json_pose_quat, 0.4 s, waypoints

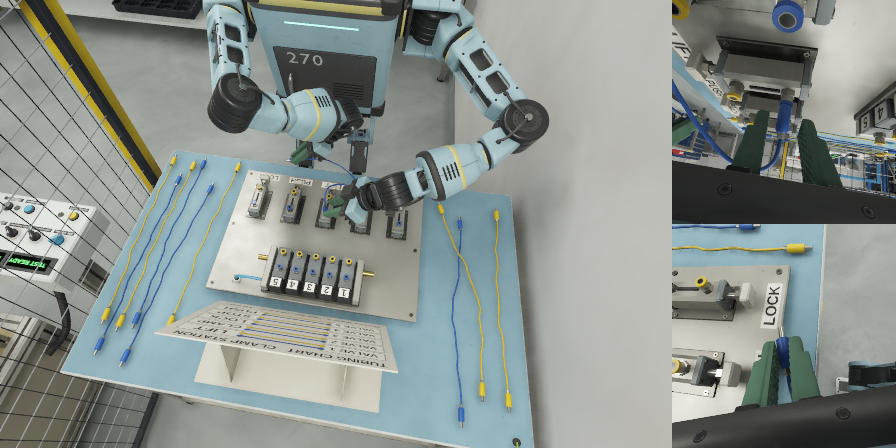R 239 -66 68, 19 -68 -71, -96 -27 0, 11. L 410 67 88, -12 -71 -70, 98 -17 1, 28. Base. Camera 945 153 911, -51 -7 -86, -15 99 1
{"right": {"position": [0.239, -0.066, 0.068], "rotation": [0.231, 0.736, -0.557, 0.307], "gripper": 0.011}, "left": {"position": [0.410, 0.067, 0.088], "rotation": [0.252, 0.706, 0.591, -0.297], "gripper": 0.028}, "base": [0.000, 0.000, 0.000]}

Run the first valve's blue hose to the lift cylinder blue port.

{"right": {"position": [0.255, -0.059, 0.126], "rotation": [0.205, 0.743, -0.581, 0.262], "gripper": 0.000}, "left": {"position": [0.415, 0.094, 0.168], "rotation": [0.236, 0.717, 0.594, -0.279]}}
